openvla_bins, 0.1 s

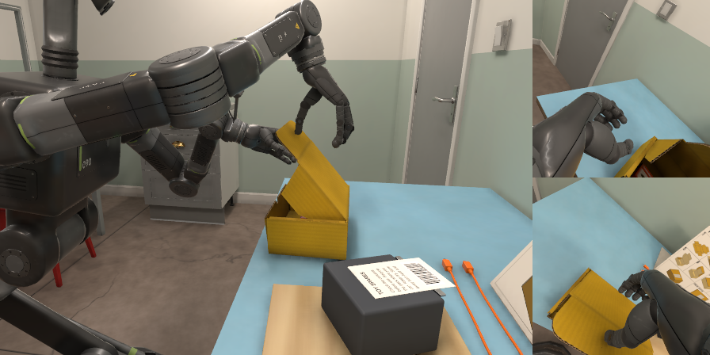R 109 -91 783, -27 91 32, 95 31 -7, 67, tips 14 6 124, 21 87 126, 4 88 125, -12 88 121, -27 90 109. L 68 -66 966, 69 56 -46, -63 16 -76, 27, tips 15 -26 124, 21 -68 125, 4 -68 125, -13 -69 122, -27 -70 109. Base. Camera 356, 0 -96 -29

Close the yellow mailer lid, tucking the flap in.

128 128 128 128 128 128 178 128 128 128 128 128 128 128 128 128 128 128 128 128 128 128 130 129 127 133 139 133 88 128 128 128 128 128 128 128 128 128 128 128 128 128 128 128 128 128 128
